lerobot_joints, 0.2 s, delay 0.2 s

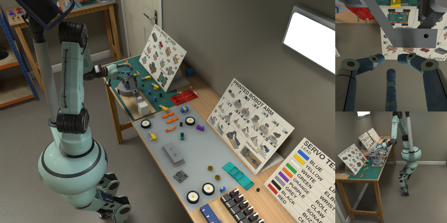R joints -62 20 135 -110 67 95, 376 300 1055, 94 -1 -35, 18 88 45, 27, tips 0 -22 146, 19 11 146, -17 10 146. Torso joints 278. Base. Camera -54 -954 2008, 34 63 -70, 88 -48 -1
{"j1.pos": -61.9, "j2.pos": 19.7, "j3.pos": 135.3, "j4.pos": -110.2, "j5.pos": 66.7, "j6.pos": 94.8, "grip.pos": 19, "thumb_x.pos": 0.0, "thumb_y.pos": -22.1, "thumb_z.pos": 146.3, "index_x.pos": 18.6, "index_y.pos": 10.9, "index_z.pos": 146.2, "middle_x.pos": -17.4, "middle_y.pos": 10.1, "middle_z.pos": 146.2, "t1.pos": 278.1, "forward.pos": 0.0, "left.pos": 0.0, "turn_left.pos": 0.0}

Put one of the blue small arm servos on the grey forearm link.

{"j1.pos": -48.3, "j2.pos": 14.0, "j3.pos": 122.2, "j4.pos": -88.0, "j5.pos": 37.3, "j6.pos": 97.3, "grip.pos": 11, "thumb_x.pos": 0.0, "thumb_y.pos": -16.4, "thumb_z.pos": 145.1, "index_x.pos": 12.7, "index_y.pos": 7.5, "index_z.pos": 144.3, "middle_x.pos": -11.5, "middle_y.pos": 6.4, "middle_z.pos": 144.1, "t1.pos": 278.1, "forward.pos": 0.2, "left.pos": 0.0, "turn_left.pos": 0.0}
